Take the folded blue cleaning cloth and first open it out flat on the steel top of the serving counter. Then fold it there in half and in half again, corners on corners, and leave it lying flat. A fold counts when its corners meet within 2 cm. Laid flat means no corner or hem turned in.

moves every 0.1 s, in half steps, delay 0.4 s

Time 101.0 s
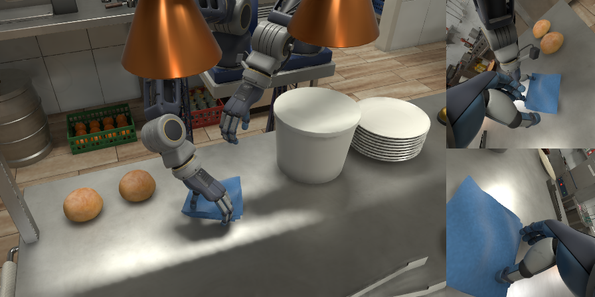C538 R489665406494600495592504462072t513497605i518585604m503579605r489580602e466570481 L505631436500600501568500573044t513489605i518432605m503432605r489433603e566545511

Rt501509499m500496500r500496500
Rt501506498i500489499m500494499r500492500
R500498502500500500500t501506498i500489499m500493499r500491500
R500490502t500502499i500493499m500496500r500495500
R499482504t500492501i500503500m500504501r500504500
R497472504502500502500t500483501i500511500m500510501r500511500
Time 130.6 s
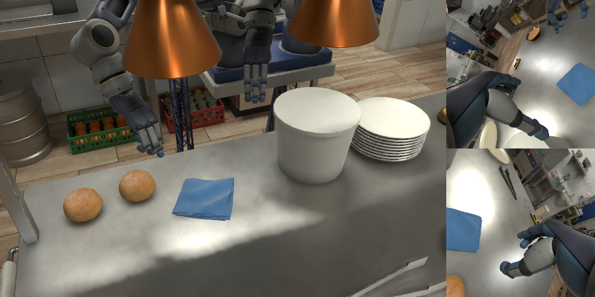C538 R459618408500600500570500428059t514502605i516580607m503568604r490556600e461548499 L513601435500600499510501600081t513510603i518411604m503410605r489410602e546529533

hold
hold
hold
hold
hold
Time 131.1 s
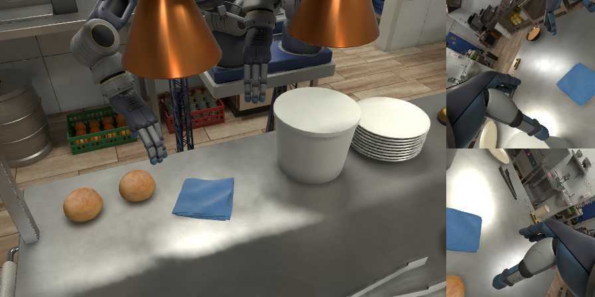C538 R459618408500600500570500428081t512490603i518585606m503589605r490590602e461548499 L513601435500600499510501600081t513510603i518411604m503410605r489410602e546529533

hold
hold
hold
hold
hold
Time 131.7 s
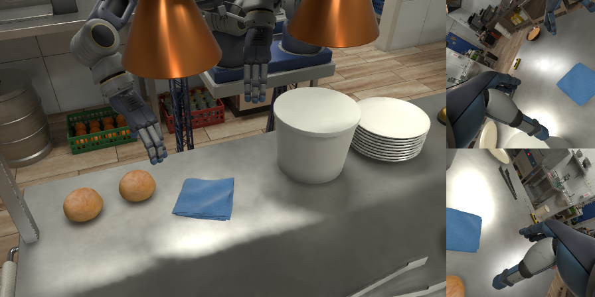C538 R459618408500600500570500428081t512490603i518585605m503590605r490590602e461548499 L513601435500600499510501600081t513510603i518411604m503410605r489410602e546529533

done
